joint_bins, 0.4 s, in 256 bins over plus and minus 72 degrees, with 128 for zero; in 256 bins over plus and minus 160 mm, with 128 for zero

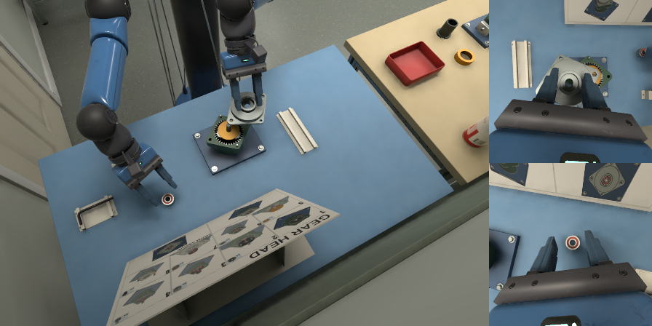R joints 7 5 91 25 -70 134, 571 -186 65, 47 34 -81, 59 -81 0, 50. L joints -36 -11 126 -20 -89 -146, 421 63 160, 54 4 -84, 5 -100 -1, 42. Torso joints 804. Base. Camera 832 -62 763, -38 12 -92, 23 97 3

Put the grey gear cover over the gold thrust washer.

128 128 128 128 128 128 135 127 135 115 139 139 109 88 128 128 128 128
